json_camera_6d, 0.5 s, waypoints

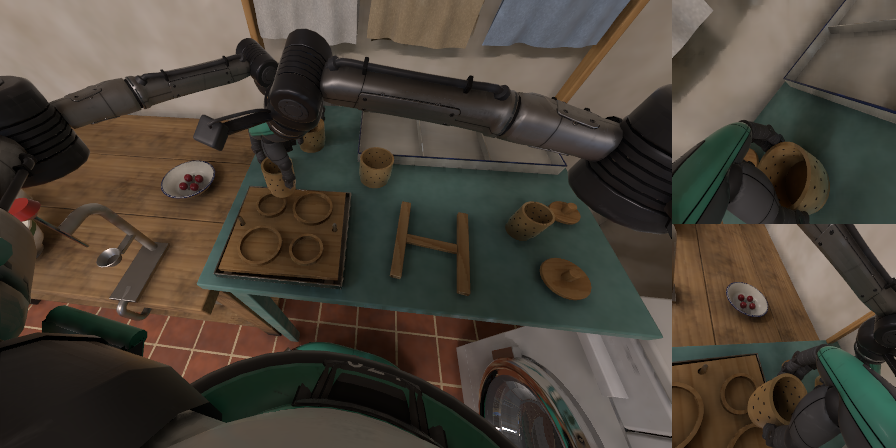R -106 -96 444, 3 55 83, -63 -64 45, 49, tips 15 15 124, 24 79 125, 6 79 125, -10 42 56, -22 42 51. L -69 -249 632, 2 55 83, -49 73 -47, 69, tips 15 -4 124, 24 -88 125, 6 -87 125, -10 -43 55, -22 -41 51. Base. Head 14 52. Camera 433, -2 -55 -83
{"right": {"position": [-0.106, -0.096, 0.444], "rotation": [-0.779, 0.534, -0.329, -0.627, -0.639, 0.446], "gripper": 0.049, "thumb": [0.015, 0.015, 0.124], "index": [0.024, 0.079, 0.125], "middle": [0.006, 0.079, 0.125], "ring": [-0.010, 0.042, 0.056], "little": [-0.022, 0.042, 0.051]}, "left": {"position": [-0.069, -0.249, 0.632], "rotation": [0.871, 0.398, -0.287, -0.490, 0.734, -0.470], "gripper": 0.069, "thumb": [0.015, -0.004, 0.124], "index": [0.024, -0.088, 0.125], "middle": [0.006, -0.087, 0.125], "ring": [-0.010, -0.043, 0.055], "little": [-0.022, -0.041, 0.051]}, "base": [0.000, 0.000, 0.000], "head": [0.250, 0.900]}

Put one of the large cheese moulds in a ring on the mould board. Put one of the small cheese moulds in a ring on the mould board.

{"right": {"position": [-0.139, -0.078, 0.459], "rotation": [-0.759, 0.554, -0.342, -0.650, -0.623, 0.435], "gripper": 0.034, "thumb": [0.016, 0.028, 0.123], "index": [0.023, 0.074, 0.125], "middle": [0.006, 0.070, 0.123], "ring": [-0.010, 0.042, 0.057], "little": [-0.021, 0.042, 0.051]}, "left": {"position": [-0.069, -0.249, 0.632], "rotation": [0.871, 0.398, -0.288, -0.490, 0.734, -0.470], "gripper": 0.054, "thumb": [0.015, -0.018, 0.124], "index": [0.024, -0.081, 0.125], "middle": [0.006, -0.078, 0.124], "ring": [-0.010, -0.044, 0.055], "little": [-0.021, -0.041, 0.051]}, "base": [0.000, 0.000, 0.000], "head": [0.249, 0.900]}
